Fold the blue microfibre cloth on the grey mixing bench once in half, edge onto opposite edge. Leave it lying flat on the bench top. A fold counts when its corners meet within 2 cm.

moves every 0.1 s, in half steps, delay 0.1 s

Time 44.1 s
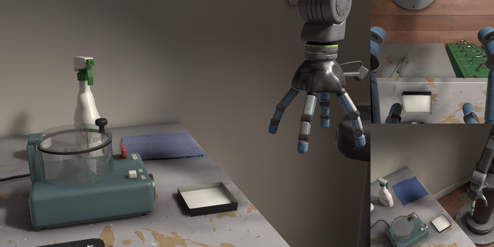C516 R562565456500600500450500413150t500414647i586500647m500586647r414500647e619451505

hold
Ri503500499r497500499
Ri511500495r489500495
Ri517500491r483500491
Ri521500487r479500487
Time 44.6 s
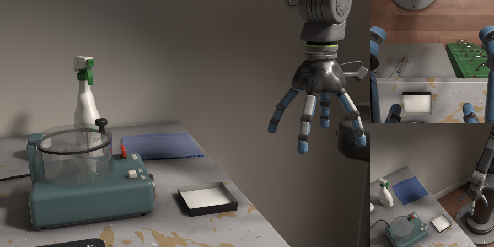C516 R562565456500600500450500414150t500414647i589500645m500586647r411500645e619451505

Ri517500489r483500489
Ri511500492r489500492
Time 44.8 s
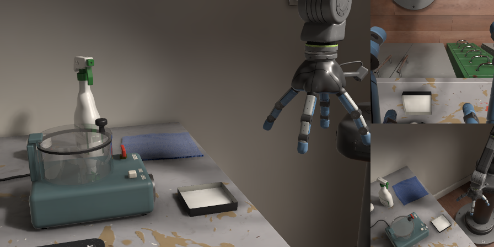C516 R562565456500600500450500414150t500414647i601500639m500586647r399500639e619451505

Ri507500494r493500494
hold
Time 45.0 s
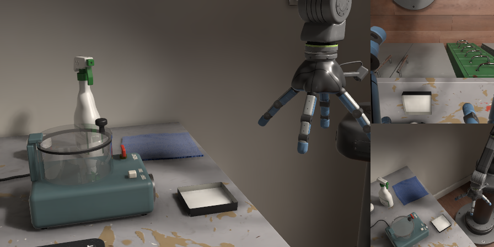C516 R562565456500600500450500414150t500414647i609500633m500586647r391500633e619451505

Rt500501500
R493500513500502500500t500506500m500494500
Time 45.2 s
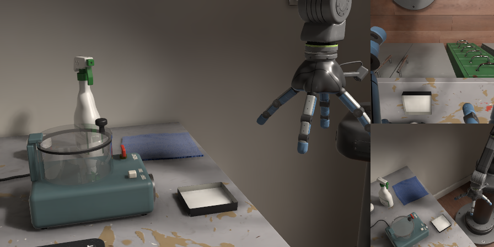C516 R562565456500600500450500414150t500414647i612500631m500586647r388500631e619451505

R479502532500504500500t500511500m500489500
R462504558500510500500t500511500m500489500
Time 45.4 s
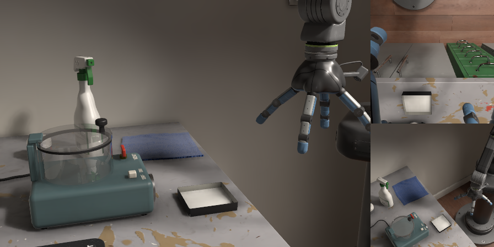C516 R562565456500600500450500414150t500416647i614500629m500584647r386500629e619451505

R448506579500512500500t500509500m500490500
R440508596500516500500t500507500m500489500
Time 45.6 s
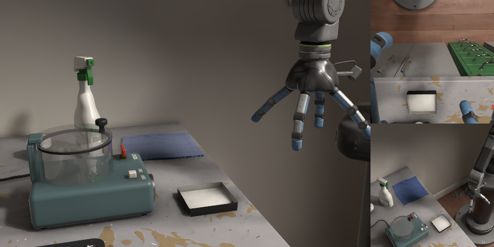C516 R559566460500600500448500415135t500425647i614500629m500575647r386500629e619451506

R436508601500516500500t500505500m500489500
R436508603500516500500t500505500m500489500
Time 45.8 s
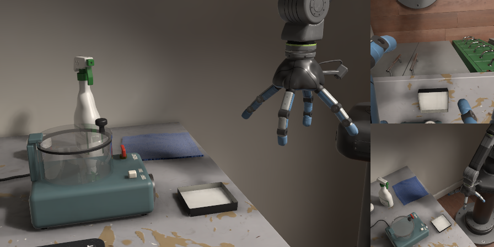C516 R554566468500600500444500417125t500429647i614500629m500570647r386500629e618451508

R434508603500516500500t500506500m500489500
R433508604502516501500t500507500m500489500
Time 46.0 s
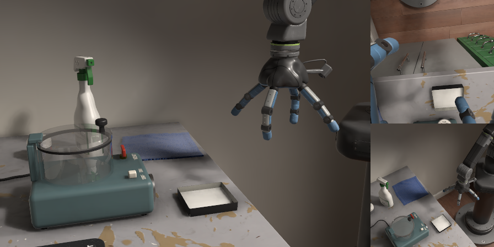C516 R548567477500600500440500420115t500432647i614500629m500563647r386500629e616451509

R434510603502516501500t500508500m500489500
R436510601502516501500t500508500m500489500
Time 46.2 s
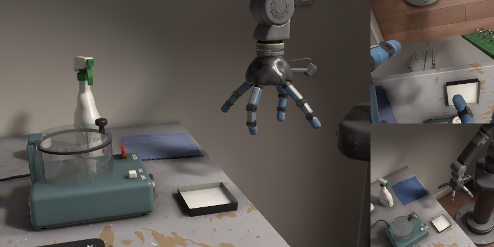C516 R542568487500600500436500423104t500437647i614500629m500556647r386500629e613452510

R436510603499516502500t500508500m500488500
R436510603499516502500t500508500m500488500
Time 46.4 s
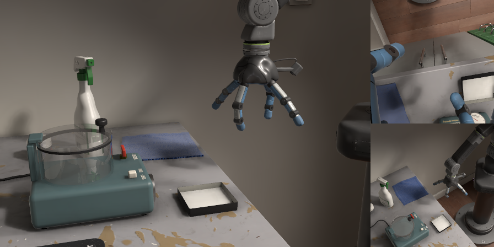C516 R538568493501600500433500426095t500440647i614500629m500552647r386500629e609453510

R434512603500516500500t500507500m500487500
R434512601500516500500t500510500m500487500
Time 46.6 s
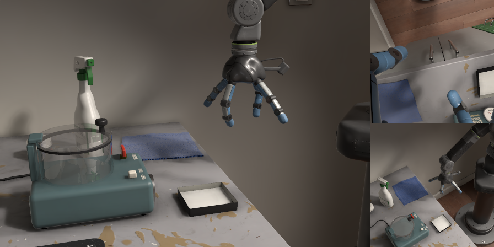C516 R532569503500600500430500429084t500445647i614500629m500545647r386500629e605454512

R434512603500516500500t500512500m500487500e443528512
R436512603502516501500t500513499m500487499
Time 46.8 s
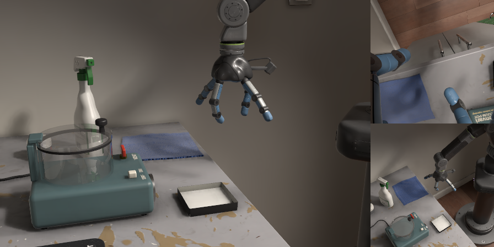C516 R525571514501600500425500434068t500452647i614500629m500535647r386500629e600456513

R434512603502516501500t500513499m500493499
R436514603501516502500t500513500m500495500
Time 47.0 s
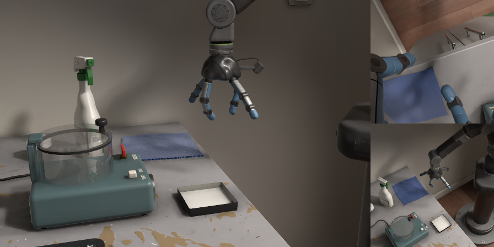C516 R519572523501600500422500437052t500460647i614500629m500528647r386500629e595459514

R436514603500516506500t500512500m500498500
R436516601502516509500t500502499m500494498
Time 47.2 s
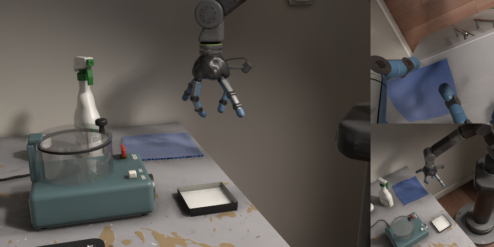C516 R513573532501600500419501441041t500468646i614500629m500525647r386500629e589462516

R436516601502516509500t500512494i498500502m500480490r502500502
R436518601502516509500t500502500i501500500m500499500r499500500
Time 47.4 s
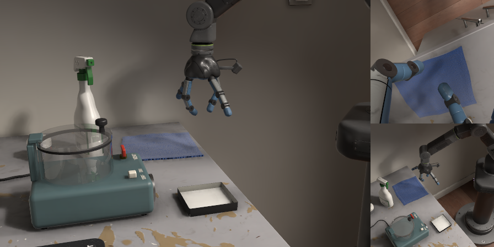C516 R507574541498600500416499445033t500474646i614500629m500523646r386500629e585466520

R436520601503516511500t500510497i498500502m500489495r502500502
R444518589503514511500t500516493i494500505m500482489r506500505
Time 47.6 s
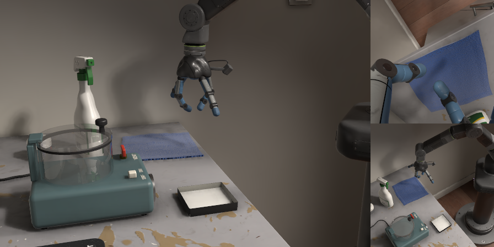C516 R501576550496600501414497449017t500479643i614500630m500512642r386500630e580470523

R457516569504510509500t500497502i501500500m500507503r499500500
R472510544t500492505m500515507
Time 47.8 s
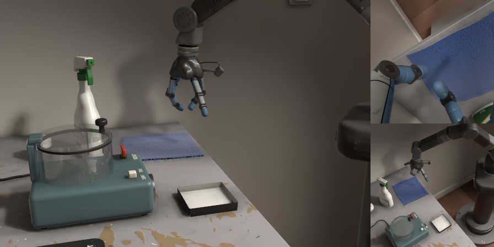C516 R497577557494600502412495453015t500481644i613500630m500512642r387500630e576474527

hold
R496502507499502502500
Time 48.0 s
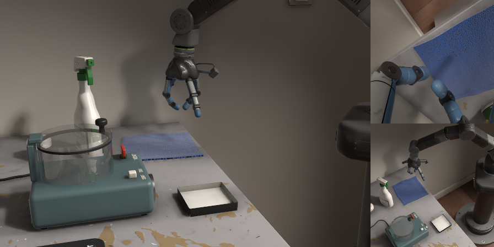C516 R493578563492600503411494455009t500484643i612500631m500509641r388500631e574477529

hold
hold
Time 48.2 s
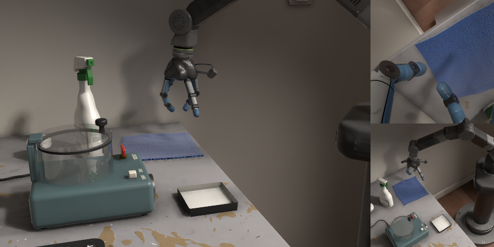C516 R492579564491600503411493456028t500477647i614500629m500521646r386500629e574477529

R500502500
R501516502501500498500
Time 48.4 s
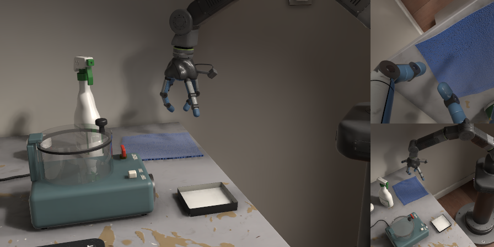C516 R492579565491600503410493456029t500477647i614500629m500522647r386500629e574477529

R505536503500500494500
R509560506498500491500
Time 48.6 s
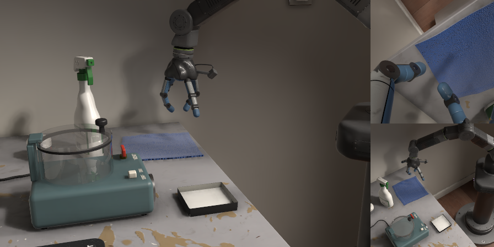C516 R492580565491600503410493456030t500477647i614500629m500522647r386500629e574477529

R509574506497500489500e467546508
R505570505496500491500
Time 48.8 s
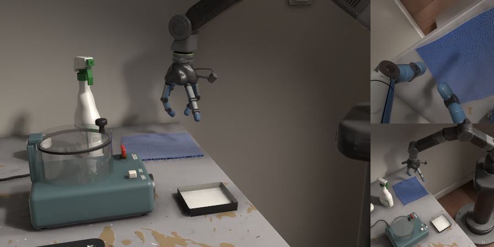C516 R493583565493600503410495456030t500477647i614500629m500522647r386500629e572480530

R501558502496500491500
R501544502498500493500
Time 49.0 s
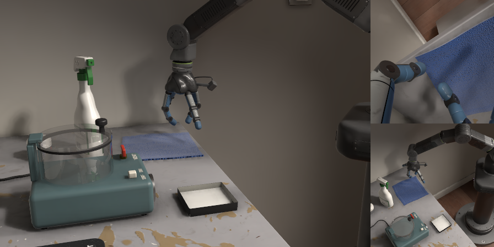C516 R494591566497600501410498456030t500477647i614500629m500522647r386500629e569484531

R500536500
R500524500
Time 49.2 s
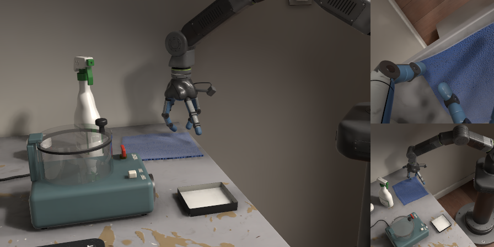C516 R494595566499600500410500456030t500477647i614500629m500522647r386500629e567487532

hold
hold
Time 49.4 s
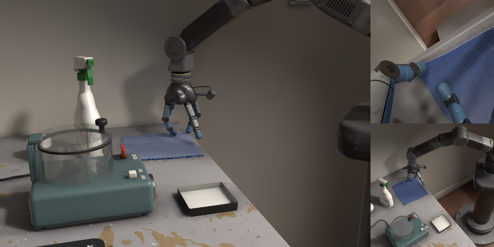C516 R494598566500600500410500456030t500477647i614500629m500522647r386500629e566489532

hold
R500506500m500501500
R500508500
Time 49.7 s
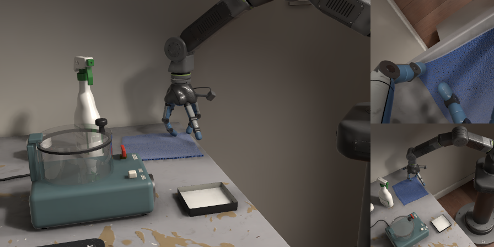C516 R494598566500600500410500456029t500477647i614500629m500522647r386500629e566489532

R500508500
hold
hold
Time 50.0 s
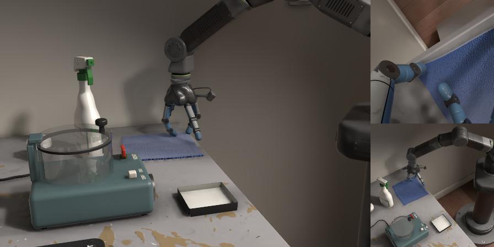C516 R494598566500600500410500456029t500477646i614500629m500522646r386500629e566489532

Rt500505500m500496500
hold
hold
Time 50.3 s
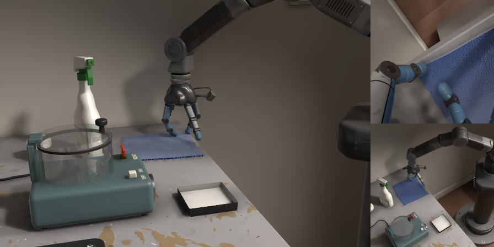C516 R494598566500600500410500456025t500480646i614500629m500521646r386500629e565489532

Rt500504500m500496500
Rt500504501
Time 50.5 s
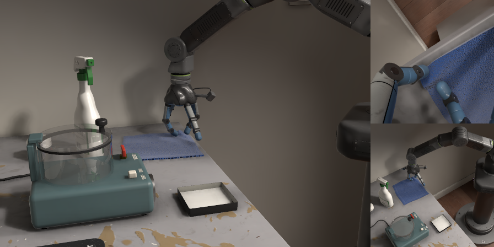C516 R494598566500600500410500456020t500483646i614500629m500519646r386500629e565489532

Rm500497501
Rt500504501m500497501
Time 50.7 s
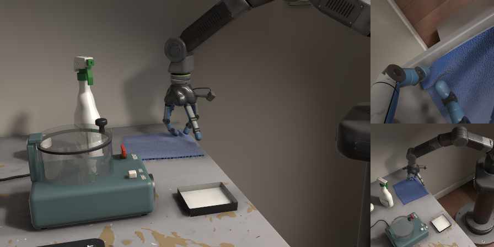C516 R494598566500600500410500456015t500486646i614500629m500517646r386500629e565489532

Rt500504500m500496500
Rt500505500m500495500
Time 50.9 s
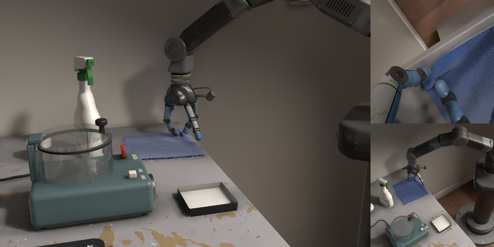C516 R494598566500600500410500456010t500489646i614500629m500515646r386500629e566489532

Rt500504500m500496500
Rt500504500m500496500
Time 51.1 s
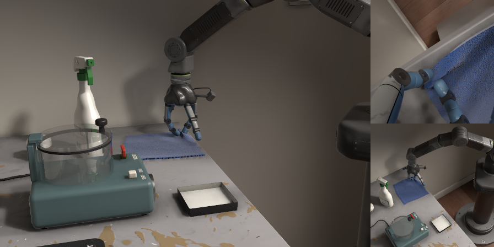C516 R494598566500600500410500456005t500491646i614500629m500512646r386500629e565489532

Rt500501500m500495500
Rt500501499m500498499
Rt500507496i498500502m500491495r502500502
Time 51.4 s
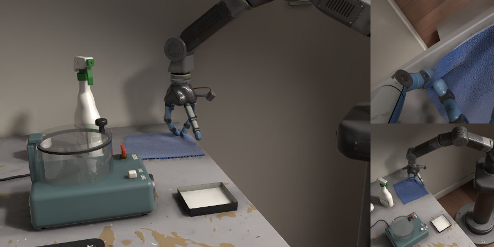C516 R494598566500600500410500456004t500492647i614500629m500512647r386500629e566489532

Rt500512494i495500504m500484491r505500504
Rt500515492i494500505m500480489r506500505
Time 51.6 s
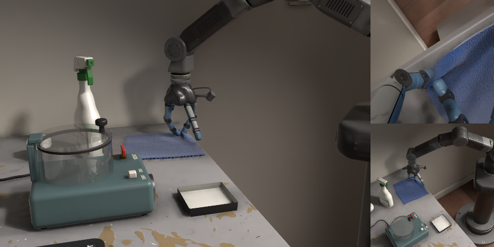C516 R494598566500600500410500456003t500492646i614500630m500511646r386500630e566489532

R500500500499504502500i494500505r506500505
R496486499499510504500i494500505r506500505
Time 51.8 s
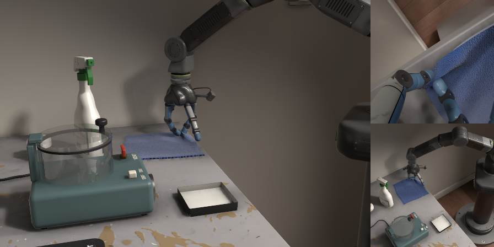C516 R494598566500600500410500456002t500493647i610500633m500511646r390500633e566489532

R492470498498518508500i493500505r507500505
R486458496497520510500i493500505r507500505
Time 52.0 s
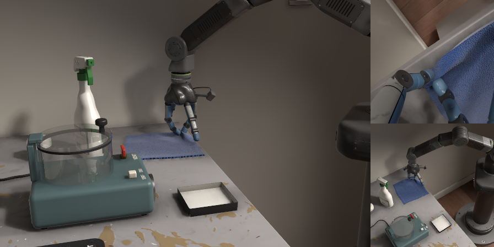C516 R494597566498600500409498459002t500493647i607500636m500510646r393500636e566489532

R482454497497522512500i493500504r507500504
R476454496497520512500i493500504r507500504
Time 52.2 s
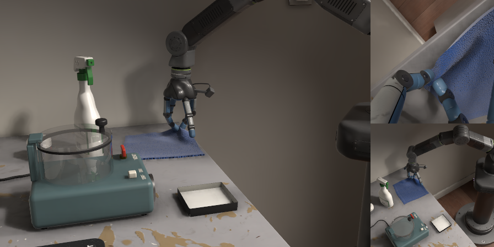C516 R492593565495600499406495466001t500493647i602500639m501510647r398500639e567486532

R472454495497520510500i493500504r507500504
R467452493497520510500i493500504r507500504
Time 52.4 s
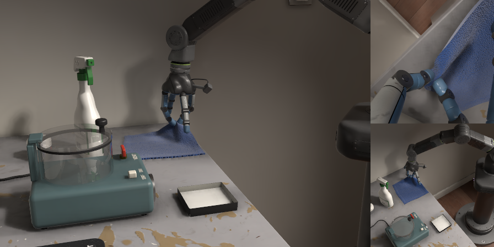C516 R491590565492600499405492470001t500493647i599500641m501510647r401500641e568484531

R461456492497522510500i494500503r506500503
R454460492499522512500
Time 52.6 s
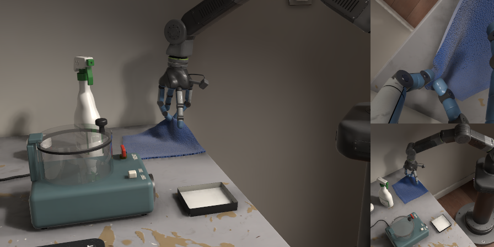C516 R488586565490599499403490476001t500493647i595500643m501510647r405500643e569483531

R451472491499520512500i497500501r503500501
R448482493499520512500i498500501r502500501
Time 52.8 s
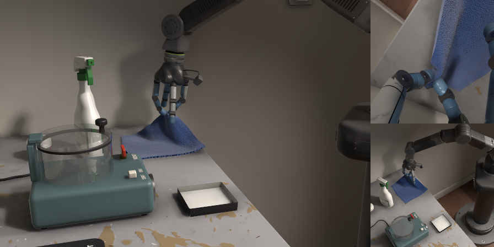C516 R483582564485599499402485485001t500493647i591500644m501510647r409500644e569483530

R442498491497520510500
R439516488497522510500
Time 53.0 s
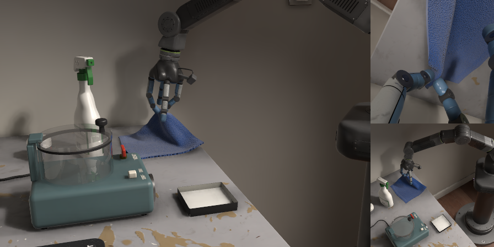C516 R479580563482598500402482489001t500493647i590500645m501510647r410500645e568484530

R437536488497522510500
R441552489499520512500
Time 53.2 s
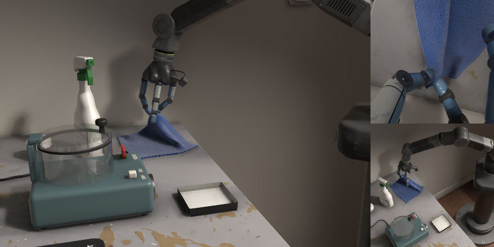C516 R472582562479598500402479498001t500493647i590500645m501510647r410500645e566488529

R454550492499516510500
R474532495
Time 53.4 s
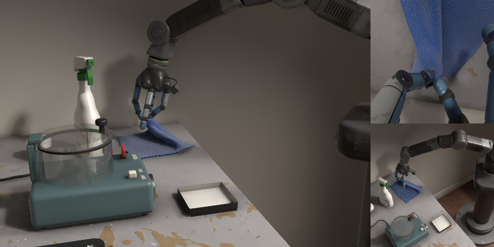C516 R467586561476597501403476504001t500493647i590500645m501511647r410500645e563493529

R490512499499504504500
hold
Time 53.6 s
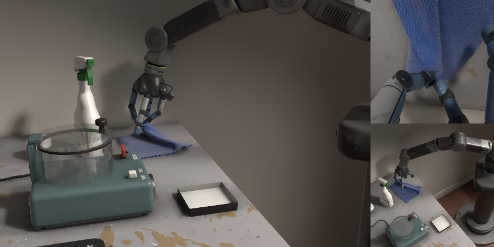C516 R465589561475597502403475506001t500493647i590500645m501511647r410500645e561496529

hold
hold
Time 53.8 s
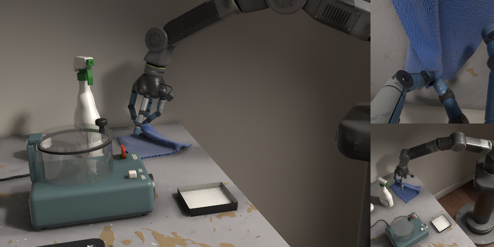C516 R465589561474597502404474507001t500493647i590500645m501511647r410500645e561496529

hold
R486508513500492500500
R473516524500486500500
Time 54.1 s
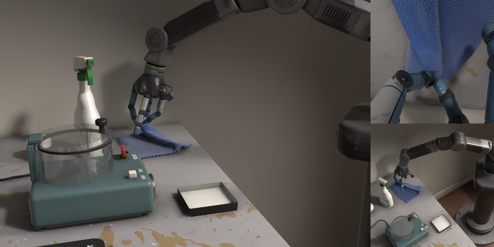C516 R465589561474597501404474506001t500493647i590500645m501511647r410500645e561496529

R466530520
R468534504500494500500t500513492
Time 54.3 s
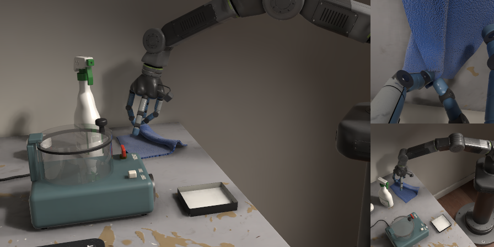C516 R462591563474597500403474502001t500493647i590500645m501511647r410500645e560500531

R477528494t500507495i506500497m499487492r494500497
Rt500497498i514500492m499498497r486500492
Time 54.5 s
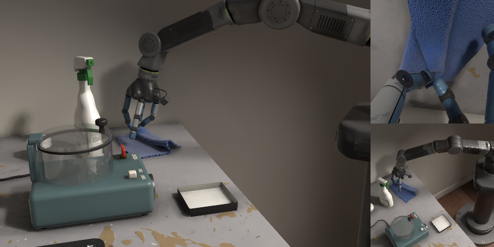C516 R459594563474597500403474500001t500493647i590500645m501511647r410500645e558506533

Rt500490500i518500490m499506500r482500490
Rt500489500i516500489m499508500r484500489
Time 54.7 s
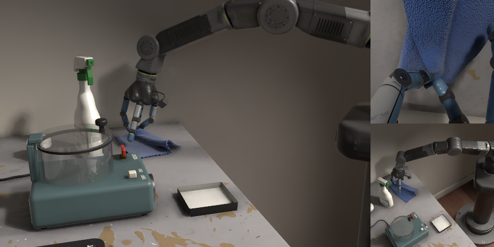C516 R458595563474597500403474500003t500492646i595500643m501510646r405500643e557509534

Rt500490501i513500490m499509501r487500490
Rt500496501m499504501
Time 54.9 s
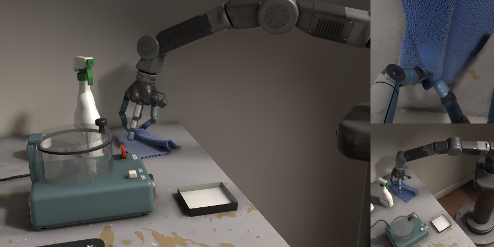C516 R458595563474597500403474500017t500483646i608500634m501516646r392500634e557509534

Rt500500501
R501496498500498500500t500497500m500504500
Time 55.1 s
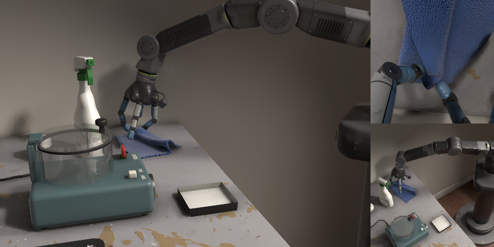C516 R458595563474597500403474500022t500480646i613500631m500519646r387500631e558509534

R503480497504486501500t500496500m500504500
R508460492508474502500
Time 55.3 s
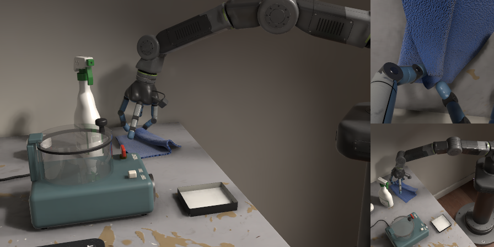C516 R458595563474597500403474500024t500480647i614500629m500520647r386500629e558509534

R524438481508466500500
R541428469509464496500e528414470
